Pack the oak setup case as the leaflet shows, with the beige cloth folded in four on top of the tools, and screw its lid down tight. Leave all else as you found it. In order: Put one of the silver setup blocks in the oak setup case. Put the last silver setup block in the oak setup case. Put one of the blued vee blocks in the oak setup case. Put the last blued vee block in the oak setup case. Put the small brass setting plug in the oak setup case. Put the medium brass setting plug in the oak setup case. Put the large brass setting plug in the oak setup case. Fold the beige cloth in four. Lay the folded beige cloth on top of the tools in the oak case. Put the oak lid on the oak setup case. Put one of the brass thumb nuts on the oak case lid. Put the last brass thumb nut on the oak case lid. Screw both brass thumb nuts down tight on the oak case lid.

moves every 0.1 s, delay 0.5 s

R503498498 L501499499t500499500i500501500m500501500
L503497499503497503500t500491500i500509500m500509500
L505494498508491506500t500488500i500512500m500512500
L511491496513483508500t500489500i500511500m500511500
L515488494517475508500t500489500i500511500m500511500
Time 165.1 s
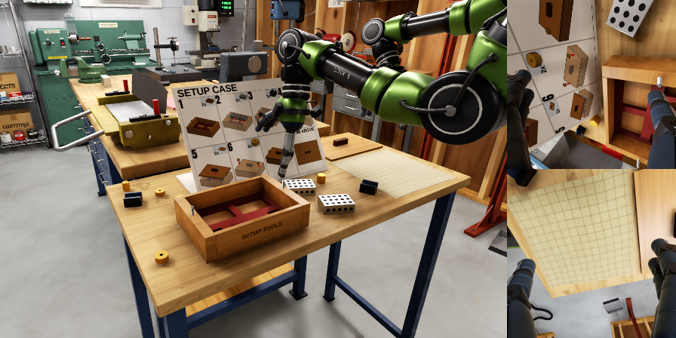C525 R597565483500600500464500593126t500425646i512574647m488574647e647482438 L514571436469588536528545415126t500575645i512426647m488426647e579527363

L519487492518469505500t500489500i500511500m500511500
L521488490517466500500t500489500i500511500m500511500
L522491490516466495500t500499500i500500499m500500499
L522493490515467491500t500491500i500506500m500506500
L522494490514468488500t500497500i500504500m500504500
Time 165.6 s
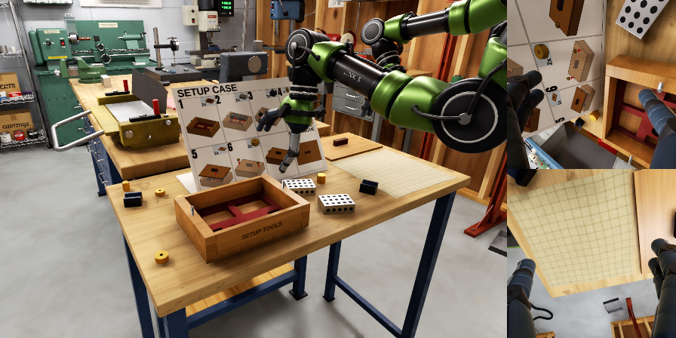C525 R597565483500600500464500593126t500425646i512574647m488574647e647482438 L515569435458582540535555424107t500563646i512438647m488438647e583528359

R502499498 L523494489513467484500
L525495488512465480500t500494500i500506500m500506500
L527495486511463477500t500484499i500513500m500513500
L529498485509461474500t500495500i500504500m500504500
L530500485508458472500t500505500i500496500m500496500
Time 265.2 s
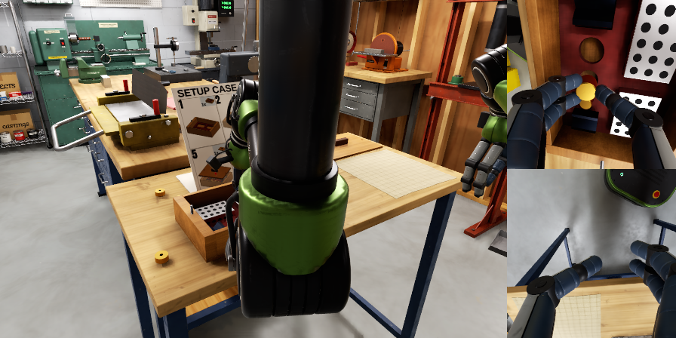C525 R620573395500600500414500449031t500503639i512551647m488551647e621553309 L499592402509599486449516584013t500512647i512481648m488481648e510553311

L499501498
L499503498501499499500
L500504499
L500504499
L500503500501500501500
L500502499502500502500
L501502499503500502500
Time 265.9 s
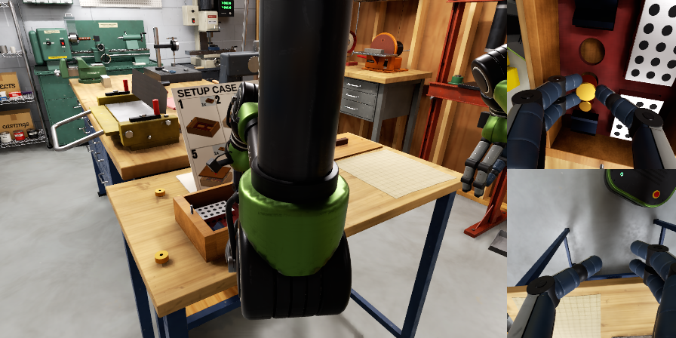C525 R620573395500600500414500449031t500503639i512551647m488551647e621553309 L499593401509599487448516584013t500512647i512481648m488481648e510553310

L501501498
Lt500497498i500504497m500503498
Lt500495497i500505497m500505497
Lt500492495i500505496m500507496
Lt500488494i500508496m500509496
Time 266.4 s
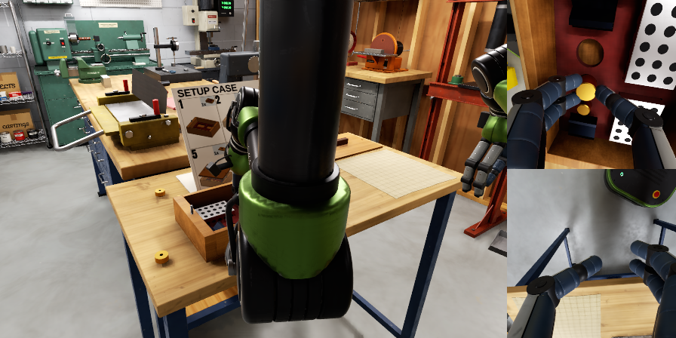C525 R620573395500600500414500449031t500503639i512551647m488551647e621553309 L499594402508599489448514584013t500512647i512481648m488481648e510553308

Lt500501497i500502497m500500497
Lt500511498i500499499m500496498
Lt500511498i500497500m500492499
Lt500515500i500494502m500489501
Lt500506502i500495502m500496502
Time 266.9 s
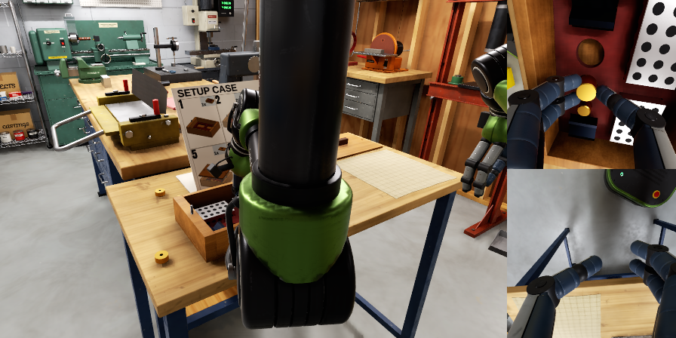C525 R620573395500600500414500449031t500503639i512551647m488551647e621553309 L499595401508599490448513584015t500512646i512480646m488481647e510553308

Lt500498502i500498501m500501502
L500500499t500492502m500504502
Lt500490502
Lt500495501m500502500
Lt500499499m500500499
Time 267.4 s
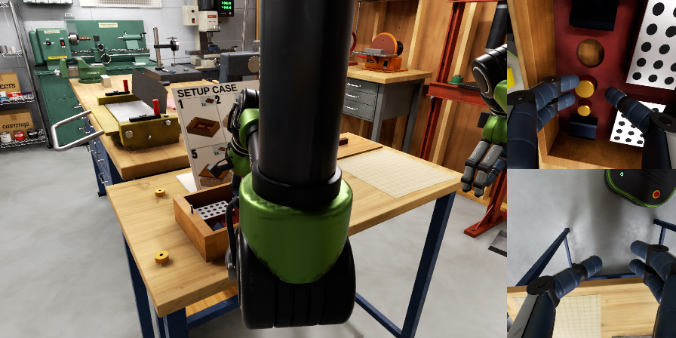C525 R620573395500600500414500449031t500503639i512551647m488551647e621553309 L499595401508599490448513584033t500526644i512477647m488473645e510553308

hold
hold
Lt500501500
hold
L500498499
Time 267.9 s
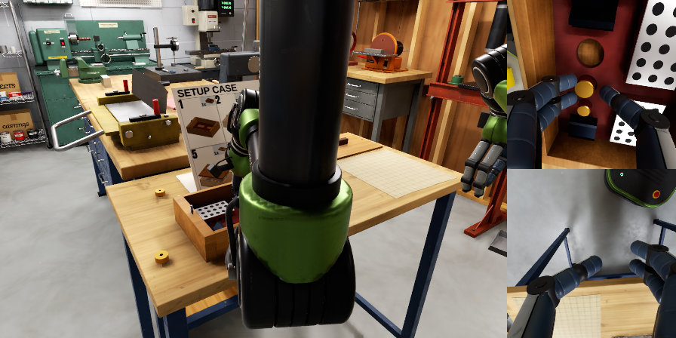C525 R620573395500600500414500449031t500503639i512551647m488551647e621553309 L499595401508599490448513584024t500517646i512476647m488477647e510553308

L500494499
L500489499
L500486499
L500486499
L500490499
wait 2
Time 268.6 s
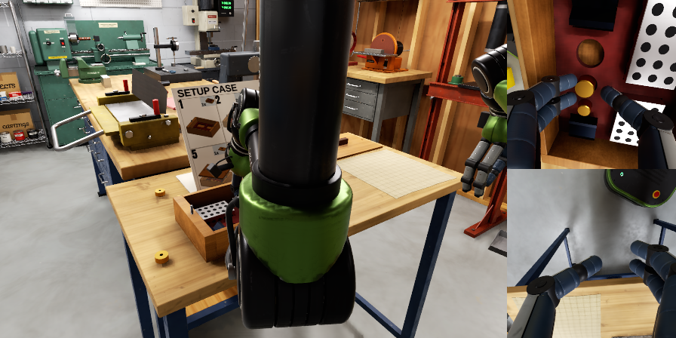C525 R620573395500600500414500449031t500503639i512551647m488551647e621553309 L499594401508599490448513584026t500519646i512476647m488476647e510553308

hold
L500489500
L498480501500499500500
L485474509500496500500
L469476517499491500500
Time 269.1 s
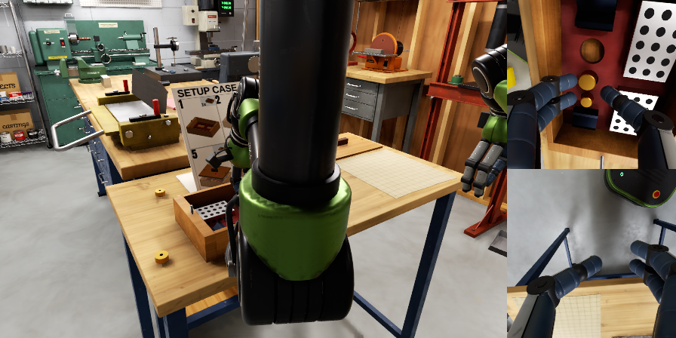C525 R620573395500600500414500449031t500503639i512551647m488551647e621553309 L499590401508599490448513584026t500519646i512476647m488476647e510553309

L451484527499487500500
L440493533499484500500
L434499536499483499500
L433500536499483499500
L436500535499483500500
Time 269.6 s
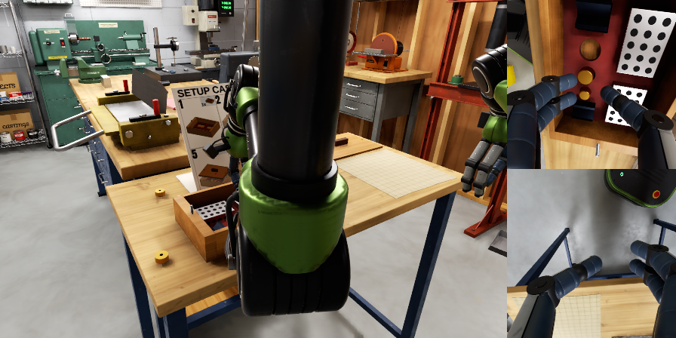C525 R620573395500600500414500449031t500503639i512551647m488551647e621553309 L496583403508599490445513583026t500519646i512476647m488476647e510553311

L441499532499484501500
L454499525499488501500
L467499516500491500500
L482499507
L493499502
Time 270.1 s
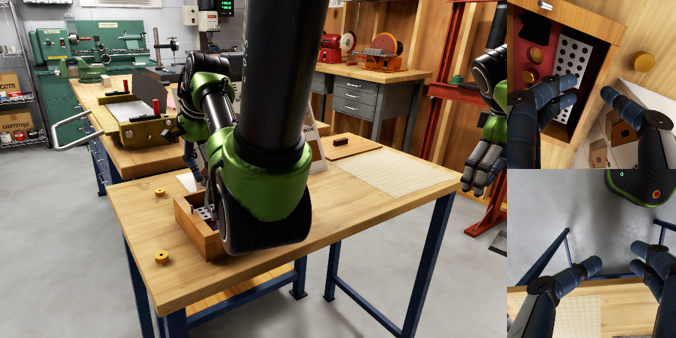C525 R620573395500600500414500449031t500503639i512551647m488551647e621553309 L468581420513599490426516565026t500519646i512476647m488476647e501549336

hold
L501499499500500501500
hold
hold
Lt500495500i500488500m500490500
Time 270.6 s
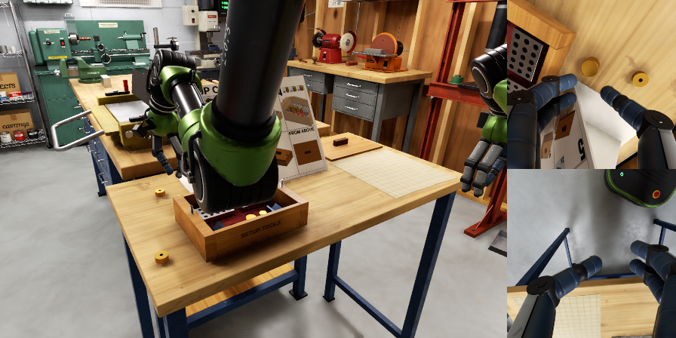C525 R620573395500600500414500449031t500503639i512551647m488551647e621553309 L454581427515599491419517555026t500519646i512476647m488476647e494545346

Li500487500m500486500
Li500487499m500486500
hold
hold
Li500498500
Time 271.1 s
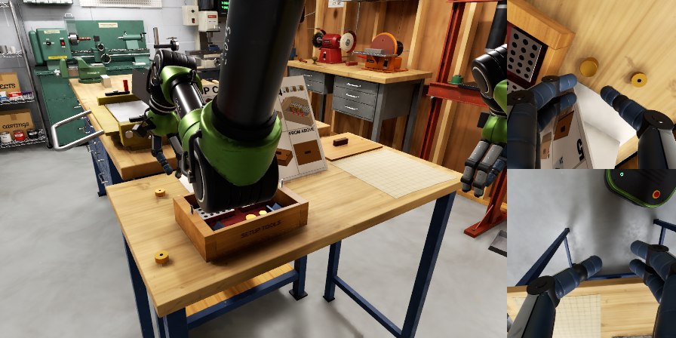C525 R620573395500600500414500449031t500503639i512551647m488551647e621553309 L454581427514599491418517555027t500518646i512474647m488474647e494545346

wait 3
L500507498
L499517497
L499527496
L500532495
L501532496
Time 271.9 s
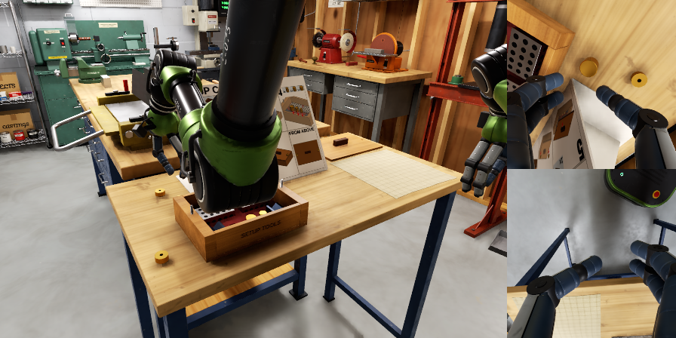C525 R620573395500600500414500449031t500503639i512551647m488551647e621553309 L454581427514599491418517555036t500514646i512461647m488461647e494545346

L501529497
L501524498
L501519498501500501500
L501512498
hold
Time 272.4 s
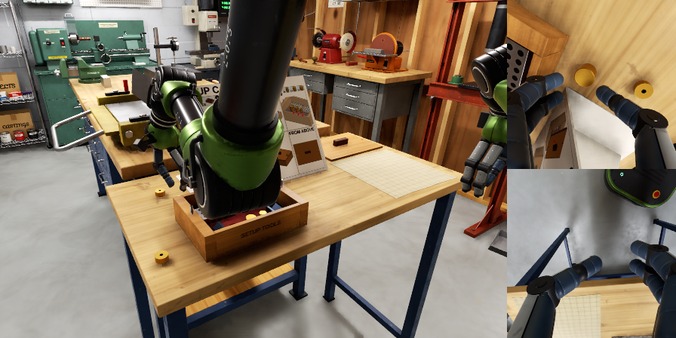C525 R620573395500600500414500449031t500503639i512551647m488551647e621553309 L454592426514599491418517555036t500514646i512461647m488461647e495546343

hold
L500499500
hold
Lt500491498i500510500m500510500
Lt500488496i500511500m500511500
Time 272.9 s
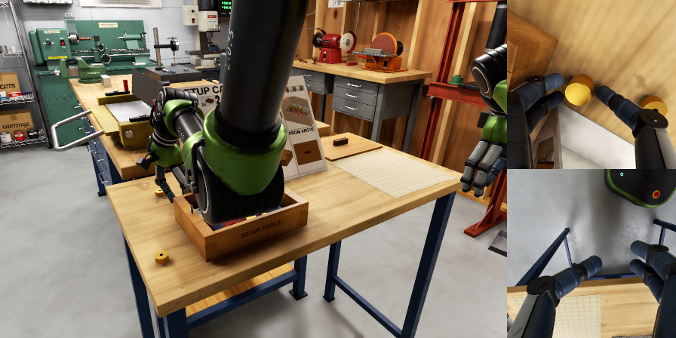C525 R620573395500600500414500449031t500503639i512551647m488551647e621553309 L454600426513599491418516556036t500514646i512461647m488461647e496546342

Li500510500m500510500
Lt500492497i500507500m500508500
Lt500488495i500511499m500512499
Lt500483492i500514498m500516498
Lt500480490i500517497m500518497
Lt500479488i500518496m500519496
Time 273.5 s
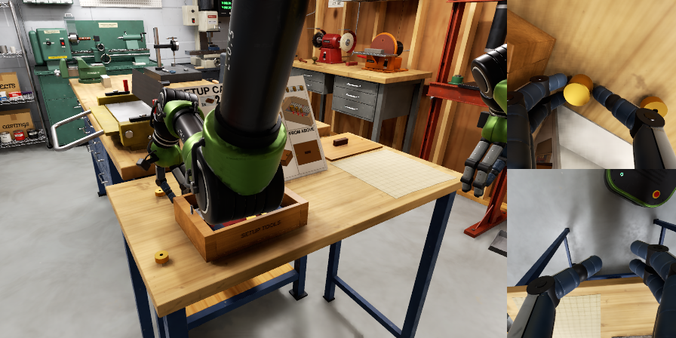C525 R620573395500600500414500449031t500503639i512551647m488551647e621553309 L454600426513599491418516556023t500507644i512467647m488467647e496546342

Lt500478487i500519496
Lt500477485
hold
hold
L501489499
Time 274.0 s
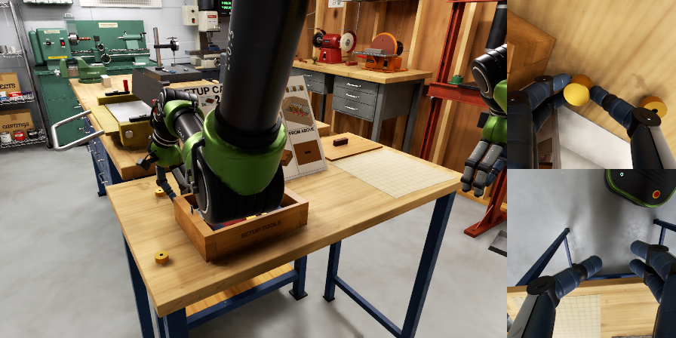C525 R620573395500600500414500449031t500503639i512551647m488551647e621553309 L454600426513599491418516555020t500506644i512468648m488468648e496546342

L501477499
L504459497500503499500
L510446493499507498500
L524443483498512497500
L538450472497516497500
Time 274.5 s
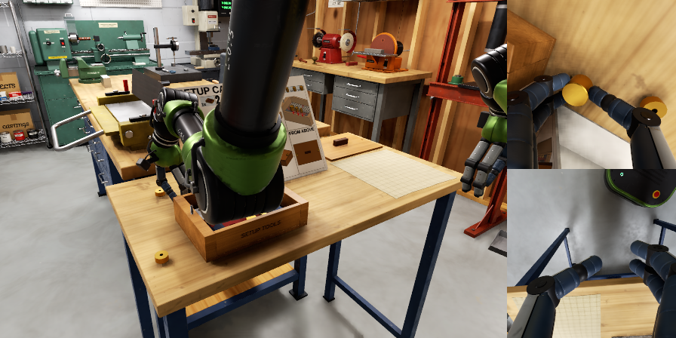C525 R620573395500600500414500449031t500503639i512551647m488551647e621553309 L454600426513599491418516555020t500504643i512468648m488467648e496546342

L550467462497517497500
L557483457496517497500
L561497455496517497500
L560507455496517497500
L548521463497514497500
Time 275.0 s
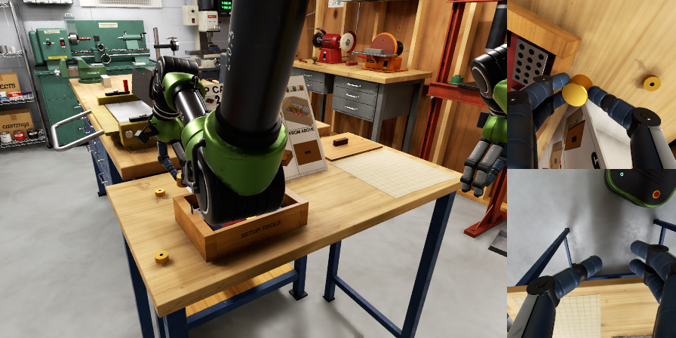C525 R620573395500600500414500449031t500503639i512551647m488551647e621553309 L458582423514598489424518562020t500504642i512468648m488466648e496546342

L533533473497511497500
L518536485
L509531493
L503519497
hold
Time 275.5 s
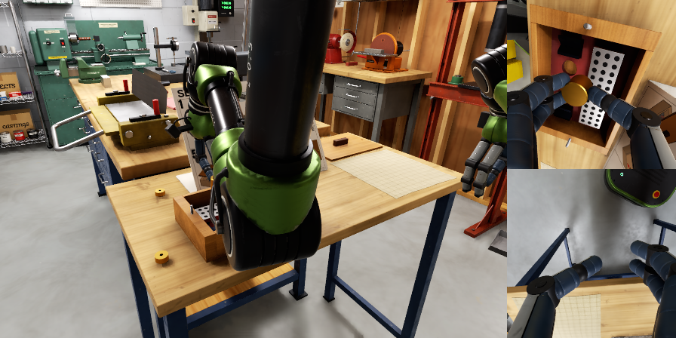C525 R620573395500600500414500449031t500503639i512551647m488551647e621553309 L484578403513597480444524580019t500504642i512468648m488466648e507552322

L501501499
hold
hold
L501503498499501499500
L501507496498501499500
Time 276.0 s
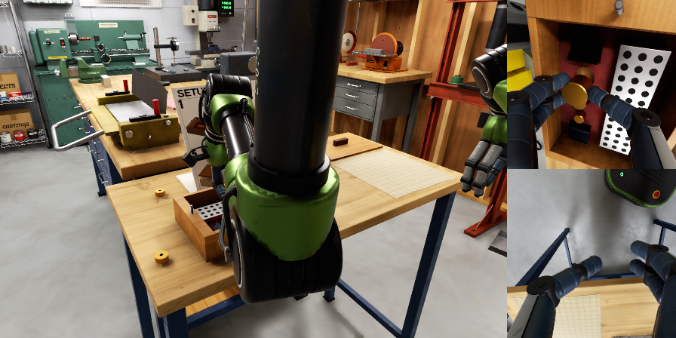C525 R620573395500600500414500449031t500503639i512551647m488551647e621553309 L488590399514596478449526582019t500504642i512468648m488466648e508553316

L501510496
L501510497498500499500
L501507498
hold
hold
hold
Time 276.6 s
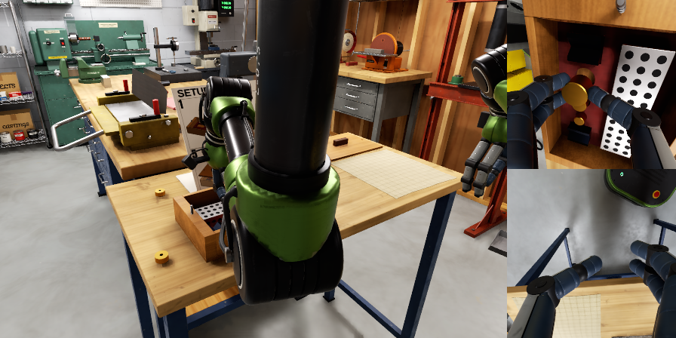C525 R620573395500600500414500449031t500503639i512551647m488551647e621553309 L489591399515596476450528582019t500504642i512468648m488466648e509553315

hold
L500501499
L500503499
L501505499
L501505499
L501504499503500502500
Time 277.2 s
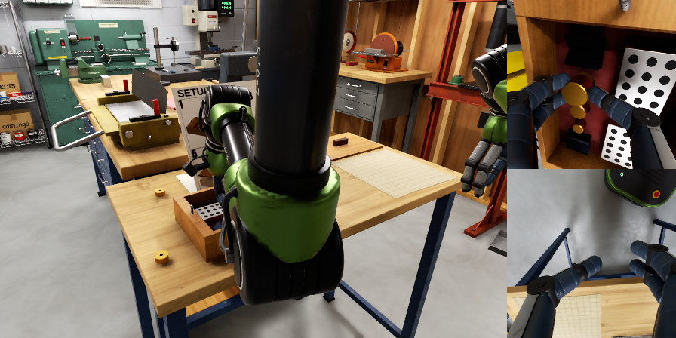C525 R620573395500600500414500449031t500503639i512551647m488551647e621553309 L489594398515596475450529581019t500504642i512468648m488466648e509553315

L500503499505500503500
L501502498508500505500
L502501497508500505500
L502501497506500504500
hold
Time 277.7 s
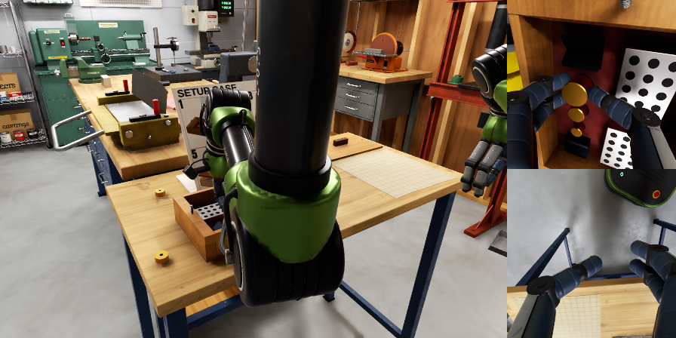C525 R620573395500600500414500449031t500503639i512551647m488551647e621553309 L489596398515596476450529582019t500504642i512468648m488466648e509553315

hold
L500499499501500500500
hold
hold
Lt500509504i500494500m500496500
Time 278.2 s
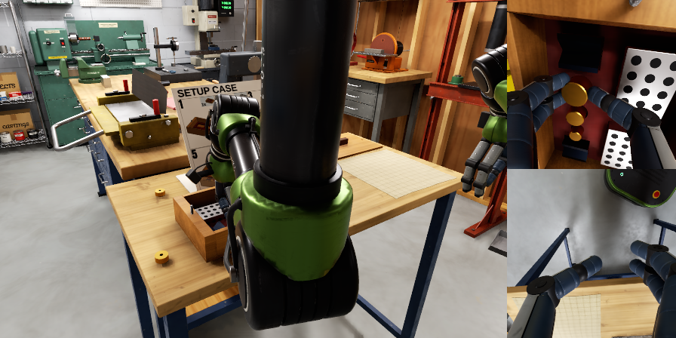C525 R620573395500600500414500449031t500503639i512551647m488551647e621553309 L489597398509598485448518584019t500503642i512468648m488466648e510553308

Lt500521506i500489500m500493500
Lt500526508i500486500m500491500
Lt500528507i500490500
L500503500t500528506i500497500m500499500
Lt500528505i500499500m500502500
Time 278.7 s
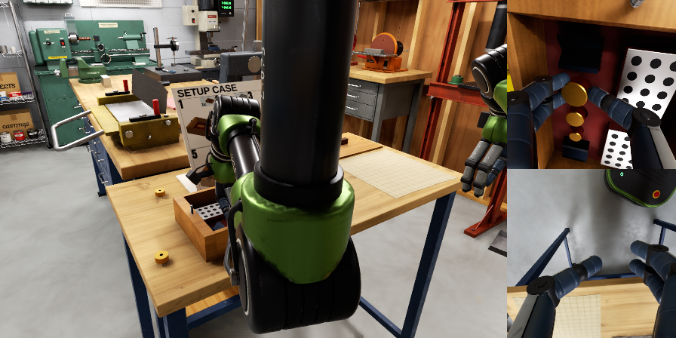C525 R620573395500600500414500449031t500503639i512551647m488551647e621553309 L489597398509599486448517584020t500503642i512467648m488466648e510553307

Li500501499m500504500
L500505500499500500500i500501499m500505500
Lt500523503i500500499
Lt500519503i500498500m500501500
hold
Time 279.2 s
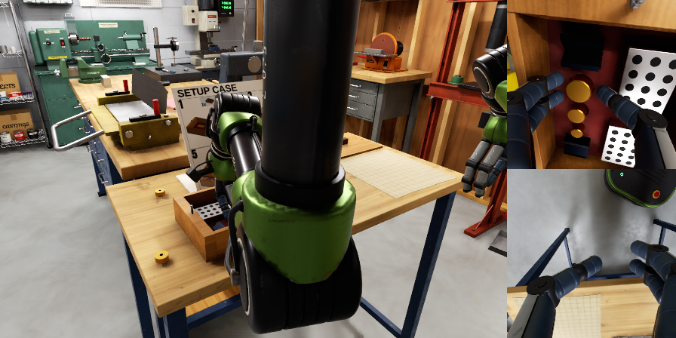C525 R620573394500600500414500449031t500503639i512551647m488551647e621553309 L489596398509599486448517584036t500514646i512461648m488461648e510553308

L498507501t500495499i500496501m500497500
Lt500491498i500494502
L499506501t500489497i500493502
L500500499t500492497i500498500
L501493498t500498499i500502499
L500487498t500505502
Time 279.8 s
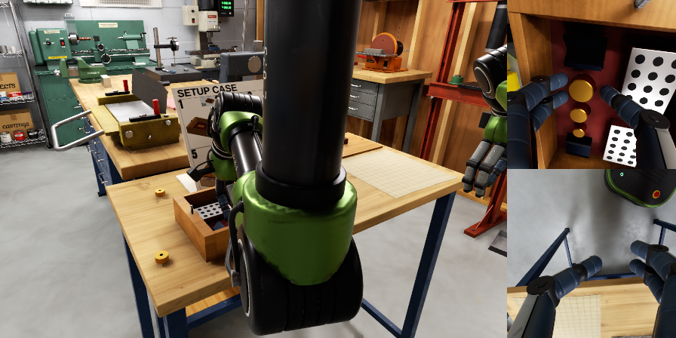C525 R620573394500600500414500449031t500503639i512551647m488551647e621553309 L490595398509599486448516584035t500517647i512464648m488465648e510553308

L500486498t500507503i500502500
L500490499t500505502i500500499m500499499
Lt500501501
Lt500499500
Li500499499m500499499
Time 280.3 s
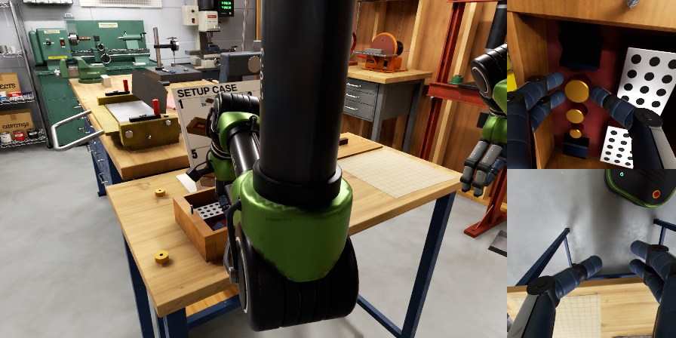C525 R620573395500600500414500449031t500503639i512551647m488551647e621553309 L489595398509599485448517584028t500507644i512461648m488462648e510553308

Lm500499499
R500499500500501500500 L500498499
R501500504503506500500 L500490499
R502501510507514501500 L502480499501498500500
R503503518513524502500 L509471498504488501500
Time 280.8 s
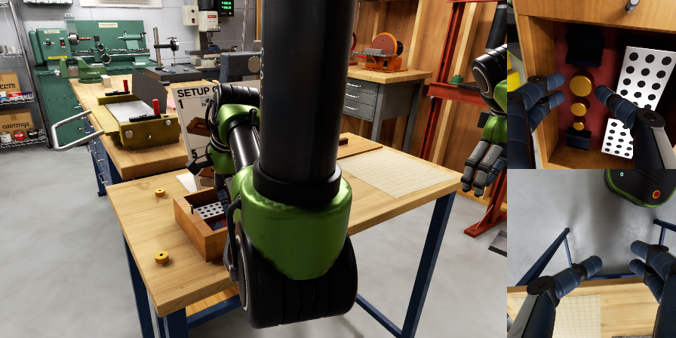C525 R620573395500600500414500449031t500503639i512551647m488551647e621553309 L489592398509598485448517584033t500511646i512461647m488462647e510553309

R503503525518533504500 L519469497508475501500
R503504529522540507500 L528476495513463500500
R502504531525544511500 L535485494517455498500
R500505531526545515500 L538492494519452495500
R498505530526545518500 L539495495520451491500
R495506529525544523500 L538497495519451487500
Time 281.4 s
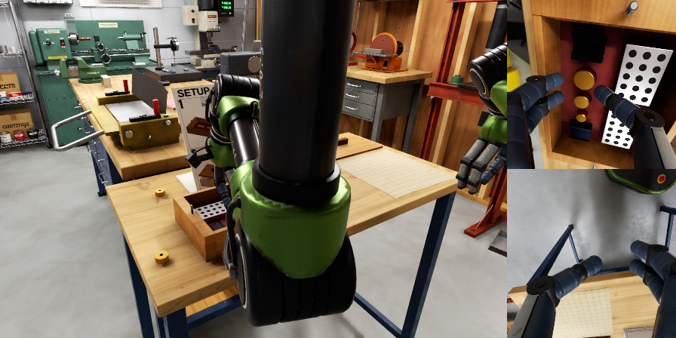C525 R620573399500600510406503467031t500503639i512551647m488551647e620553311 L491585398510599489442515580033t500511646i512461647m488461647e510553308

R493506527523542526500 L538498495518452483500
R492506524519540529500 L539499495517453479500
R491505522514537530500 L538500495516454475500
R491505519510534530500 L537501495514456472500
R491505517508530529500 L536501496511459469500
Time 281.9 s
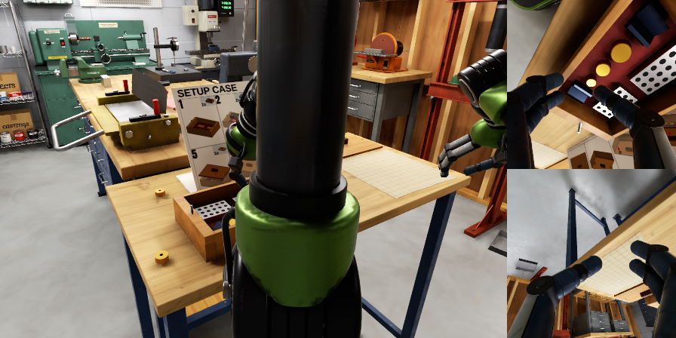C525 R621575412499591542404488524031t500503639i512551647m488551647e620553314 L505580396513598518407506535033t500511646i512461647m488461647e509552299

R490505514506526528500 L534501497508464469500
R490505512504523526500 L531501497505468469500
R489504511501522525500 L528501497502472471500
R488503510498521524500 L526501498499475472500
R487502510496520524500 L524500498496477475500
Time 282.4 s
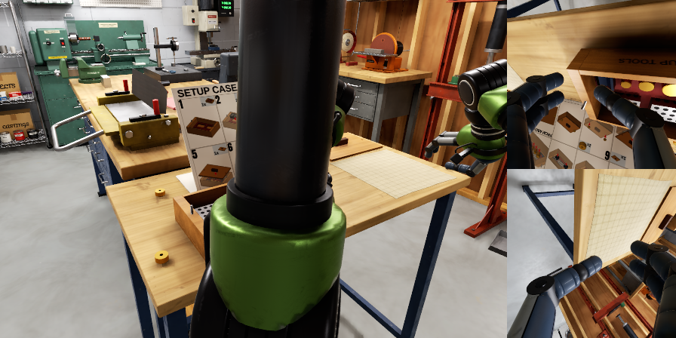C525 R617578424498575566445444562031t500503639i512551647m488551647e619553317 L522580395516584552410535472033t500511646i512461647m488461647e504551292

R486502509495521524500 L523500499493479477500
R485503509491523525500 L522499498492480478500
R482502509487526526500 L522499498491480477500
R479502509481529526500 L523499498489479477500
R476503508477533525500 L526499499487477477500
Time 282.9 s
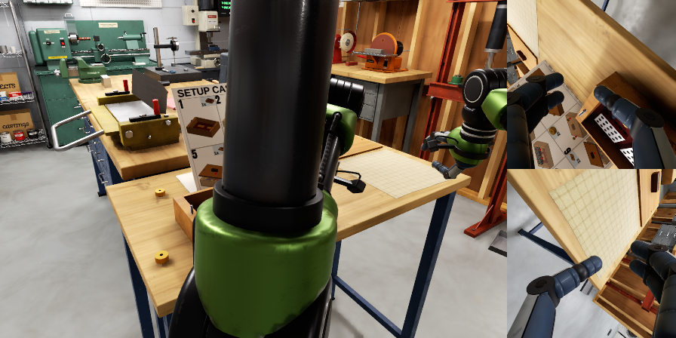C525 R612580430496570571500429570031t500503639i512551647m488551647e619552322 L536580394521571567460569440033t500511646i512461647m488461647e502550290

R473503508473537523500 L528500499482474477500
R470503506470540521500 L531500499477470478500
R468502505469542517500 L533501499472466480500
R466503503469543512500 L535501499468464482500
R466503501471542507500 L536502499467461486500
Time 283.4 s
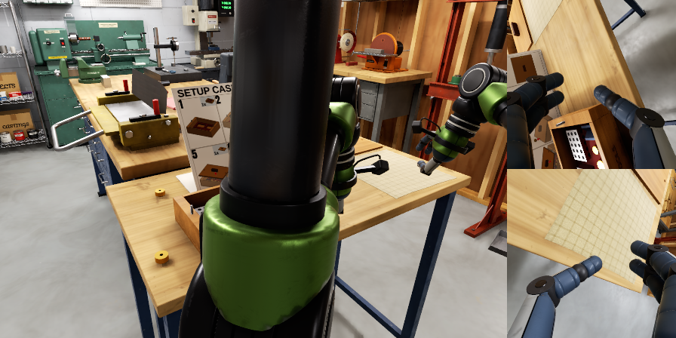C525 R604581435493580560552451570031t500503639i512551647m488551647e619551332 L546580394524573564505565424033t500511646i512461647m488461647e503551294

R467503500475539503500 L536503500467459489500
R473502499481532500500 L536504499469457494500
R480502498487523499500 L535506499472456498500
R489501498493513499500 L533507498475458501500
L530508498480461503500
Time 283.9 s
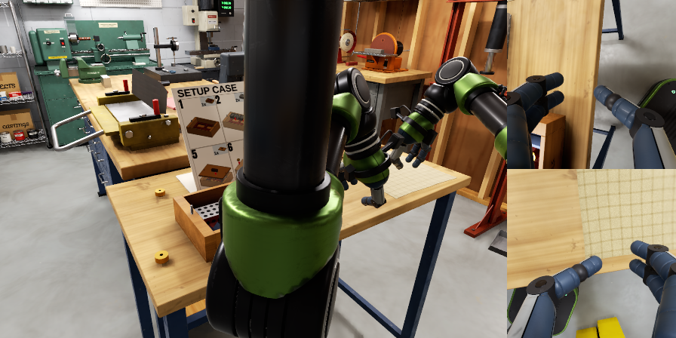C525 R593583437495596528591493540031t500503639i512551647m488551647e618547345 L559581393521586548553531421033t500511646i512461647m488461647e507553304

R499499499499502500500 L523508498485468504500
L516506498490477504500
L509503499495487502500
L504501499498494501500
hold
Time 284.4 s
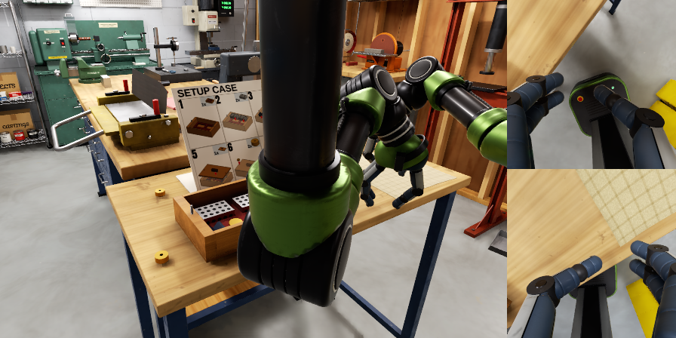C525 R582585437500600501600500497031t500503639i512551647m488551647e613544352 L575584393506599511595498470033t500511646i512461647m488461647e515552319

hold
hold
hold
hold
hold
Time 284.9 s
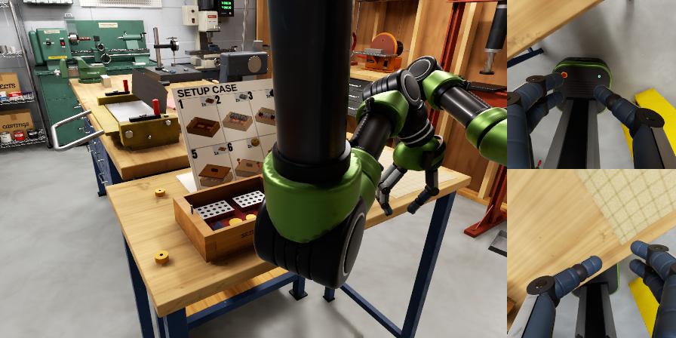C525 R582585437500600500600500496031t500503639i512551647m488551647e613543352 L580586392500600500600500497033t500511646i512461647m488461647e517552322

R499499498
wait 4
B502496503
B505489508
R501500500 B508481513
B511473518
L503500500 B515465524
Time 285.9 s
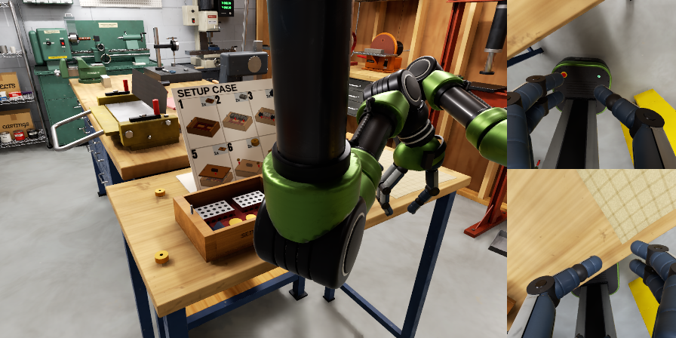C525 R582585437500600500600500496031t500503639i512551647m488551647e613544352 L580586392500600500600500497033t500511646i512461647m488461647e517552322

B518459529
B521453533
B523448537
B526444540
B527441542
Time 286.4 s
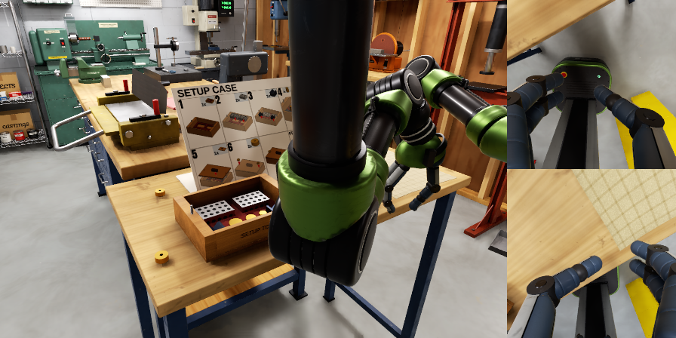C525 R584585442500600500600500500031t500503639i512551647m488551647e621543360 L584586397500600500600500501033t500511646i512461647m488461647e527552325

B528438544
B529436546
B530435546
B530436545
B529437544
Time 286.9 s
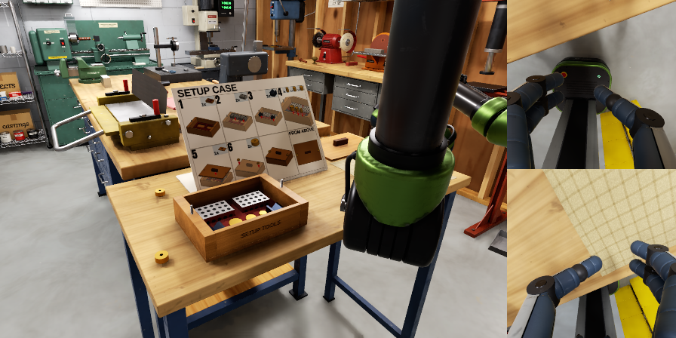C525 R589585455500600500599500512031t500503639i512551647m488551647e635543376 L596586410500600500599500513033t500511646i512461647m488461647e545552331

B527440543
B526443541
B524447538
B521452534
B518458530
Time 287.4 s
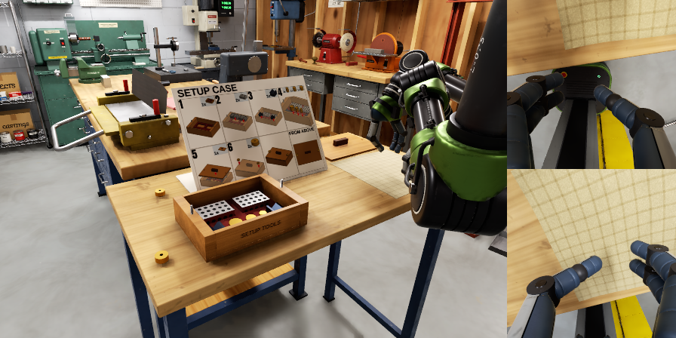C525 R596585476500600500595500530031t500503639i512551647m488551647e656543410 L610586433499600500595500531033t500511646i512461647m488461647e577552347

B516465525
B513472520
B509479515
B505486509
hold
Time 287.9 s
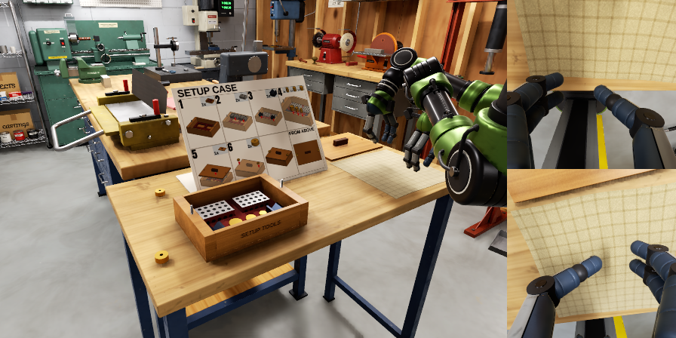C525 R597585493500600500590500544031t500503639i512551647m488551647e666544435 L617586453499600500590501545033t500511646i512461647m488461647e596552362

hold
hold
hold
hold
hold
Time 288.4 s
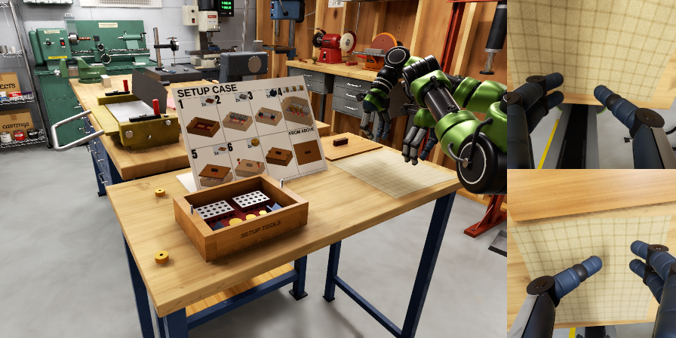C525 R597585500500600500587500549031t500503639i512551647m488551647e669544444 L620586461500600500587500550033t500511646i512461647m488461647e602552368

hold
hold
hold
hold
hold
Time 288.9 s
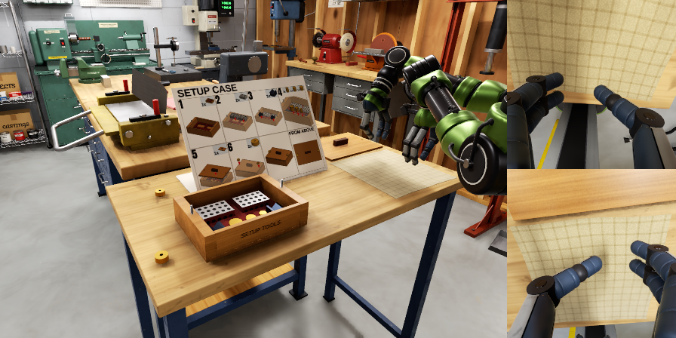C525 R597585500500600500587500549031t500503639i512551647m488551647e668543444 L619586460500600500587500550033t500511646i512461647m488461647e602552368

hold
R499509500500499500500t500484505i500496500m500496500 L499509500t500513500i500514500m500514500
R498519500t500471506i500488500m500488500 L498519501500499500500t500515500
R496529500500498500500i500488500m500488500 L498528501
R496532500i500488500m500488500 L498532501500498500500
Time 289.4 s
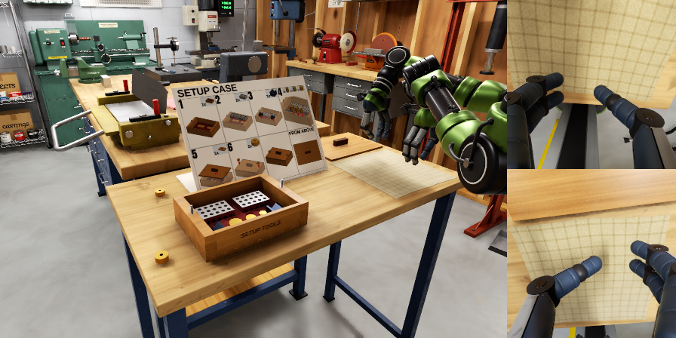C525 R597585500500600500587500549031t500503639i512551647m488551647e669544444 L619586461500600500587500550033t500511646i512461647m488461647e602552368

R498529500i500488500m500488500 L499530500
R500524499i500488500m500488500 L500525499
R501514499i500488500m500488500 L500515499
Rt500507498i500497499m500497499
Rt500499500i500497500m500497500
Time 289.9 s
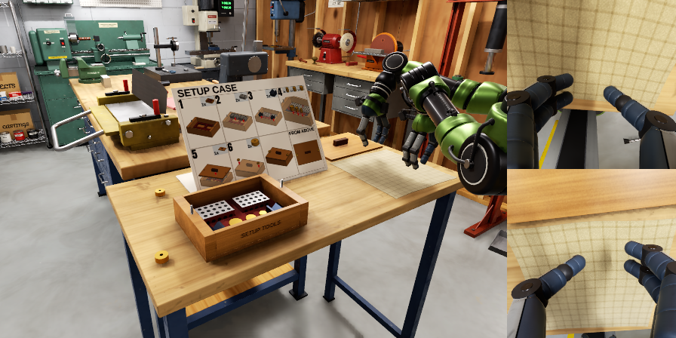C525 R596590500500600500587500550045t500480645i512543647m488543647e668543444 L619591461500600500586500550034t500524646i512473647m488473647e602552367

Rt500504499i500496499m500496499
Rt500497501i500497500m500497500
hold
R500501499 L501501499
R500502499 L501502499
